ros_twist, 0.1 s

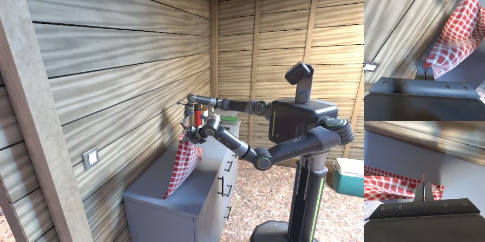R 505 -647 268, 37 0 -93, -35 -93 -14, 3. L 685 -183 352, 41 -74 -54, -79 1 -61, 2. Camera 1047 769 830, -33 -88 -34, -93 37 -6

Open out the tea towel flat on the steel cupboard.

right_twist: {linear: {x: -0.004, y: -0.101, z: 0.203}, angular: {x: -0.11, y: -0.57, z: 0.24}}
right_gripper: {position: 0.005}
left_twist: {linear: {x: 0.083, y: -0.047, z: 0.116}, angular: {x: -0.18, y: -0.47, z: 0.22}}
left_gripper: {position: 0.000}
